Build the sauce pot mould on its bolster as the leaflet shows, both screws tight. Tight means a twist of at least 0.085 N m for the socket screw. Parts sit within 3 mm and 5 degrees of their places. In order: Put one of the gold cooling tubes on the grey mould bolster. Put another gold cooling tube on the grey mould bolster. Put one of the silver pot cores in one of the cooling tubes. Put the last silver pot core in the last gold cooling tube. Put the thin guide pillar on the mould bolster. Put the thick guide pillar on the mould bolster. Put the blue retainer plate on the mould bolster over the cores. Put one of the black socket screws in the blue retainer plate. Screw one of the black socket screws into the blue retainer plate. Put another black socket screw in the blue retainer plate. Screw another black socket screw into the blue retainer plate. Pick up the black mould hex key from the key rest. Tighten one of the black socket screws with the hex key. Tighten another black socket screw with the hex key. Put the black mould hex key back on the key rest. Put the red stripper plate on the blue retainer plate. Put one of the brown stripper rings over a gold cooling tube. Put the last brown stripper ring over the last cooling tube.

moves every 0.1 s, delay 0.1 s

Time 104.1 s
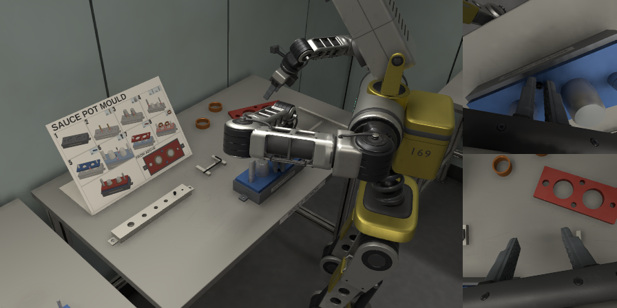C537 R533695598460588525554500584060e616657620 L536725525500600500405500470014e503651463

L500500500499440500500e500502500
L500500500500440500500
L500500500500440500500
L500500500500440500500
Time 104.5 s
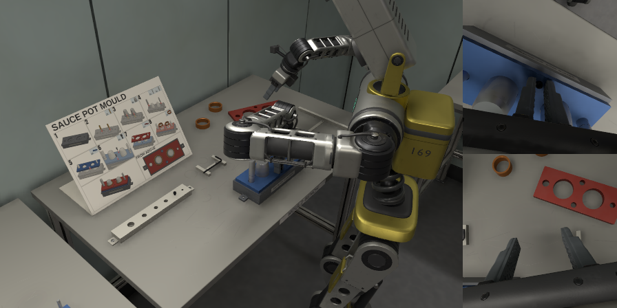C537 R533695598460588525554500584060e616657620 L536725525500600500463500407014e503653463

L500500500500440500500
L500500500500440500500
L500500500500440500500
L500500500500441500500
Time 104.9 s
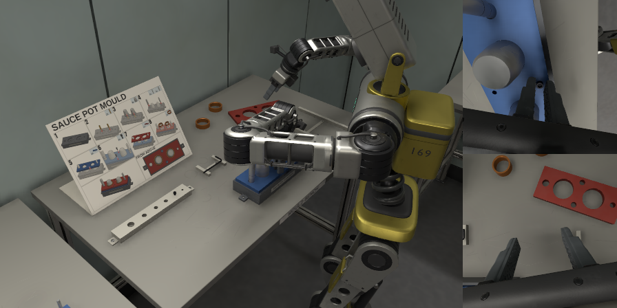C537 R533695598460588525554500584060e616657620 L536725525500600500549500413014e504656462

L500500500500441500500
L500500500500440500500
L500500500500440500500e500505498
L500500500500440500500
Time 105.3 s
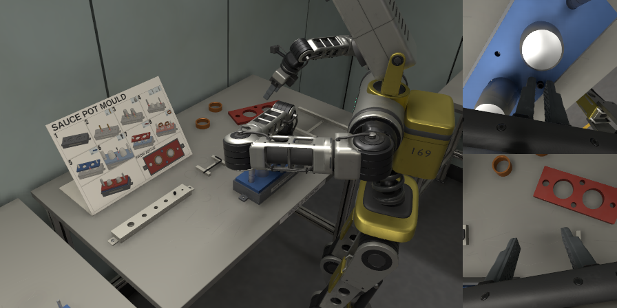C537 R533695598460588525554500584060e616657620 L536725525500600500599500483014e504659461

L501500500500440500500
L501500500499440500500
L500500500499440500500
L500500500500441500500
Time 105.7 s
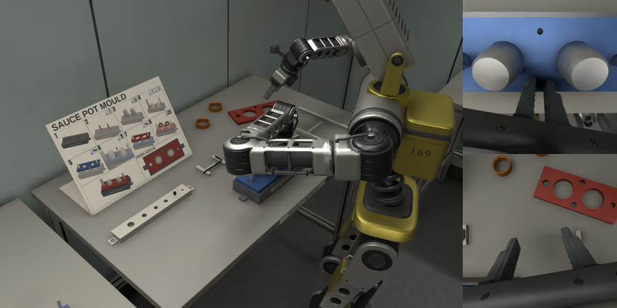C537 R533695598460588525554500584060e616657620 L536725525500600500575500567014e504662460

L500500500500441500500
L500500500500440500500
L499501500500440500500
L500501500500444500487e502508499
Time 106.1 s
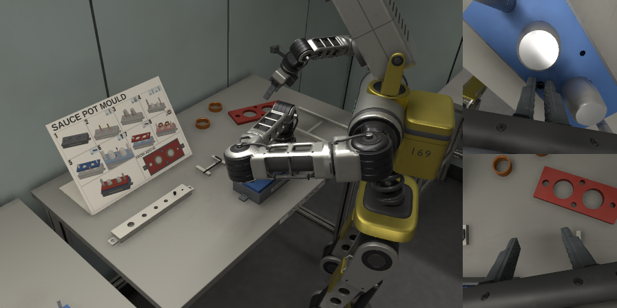C537 R533695598460588525554500584060e616657620 L536725525500600500496500600014e505667460

L500500500500465500500
L500500500499487500500
hold
L500500500500504500500
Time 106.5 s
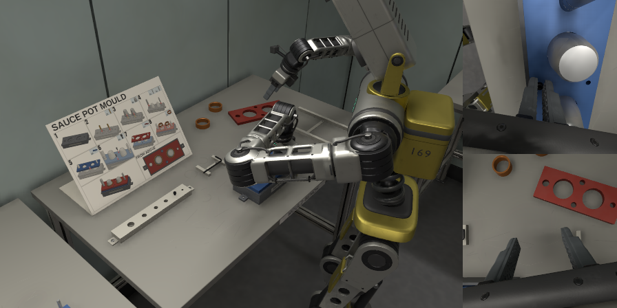C537 R533695598460588525554500584060e616657620 L536725525500600500445500583009e505669459

L500500500500525500500
L500500500500548500500
L500500500500558500500
L500499500500559500500
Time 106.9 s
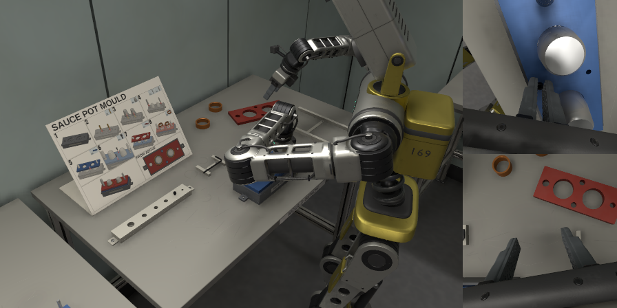C537 R533695598460588525554500584060e616657620 L536725525500600500478500598009e505667460

L500499499500560500500
L500499499501560500500
L500499499500560500500
L500499499500560500500
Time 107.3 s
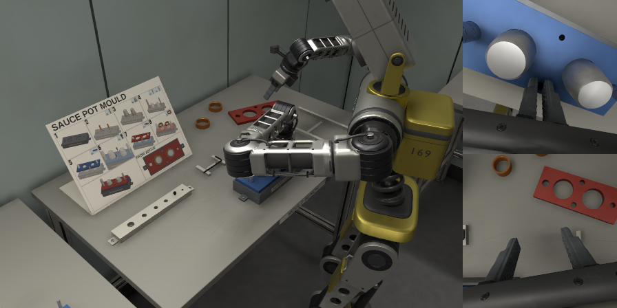C537 R533695598460588525554500584060e616657620 L536725525500600500562500579009e504663460

L500499499500560500500
L500499499500560500500
L500499498500559500500
L500499498500559500500
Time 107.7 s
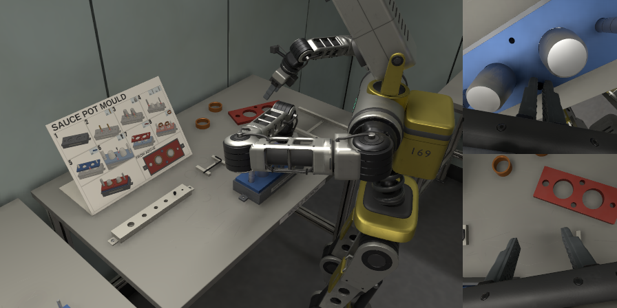C537 R533695598460588525554500584060e616657620 L536725525501600500600499501009e504660461

L499499498500560501500
L499499498500560501500
L499499499500560501500
L499499499499560501500
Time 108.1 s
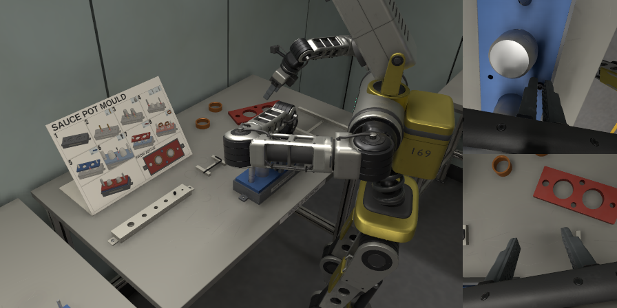C537 R533695598460588525554500584060e616657620 L537725525501600501564500423009e503657462

L499499499500560501500e500489503
L499499499500560500500
L499499499500560500500
L499499499500559501500
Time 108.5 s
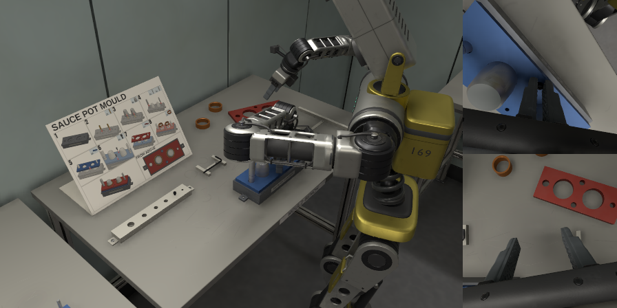C537 R533695598460588525554500584060e616657620 L537725525501600500480500402009e503653463

L499499500500559501500
L499499500500560501500
L499499500500560500500
L499499500500556500511
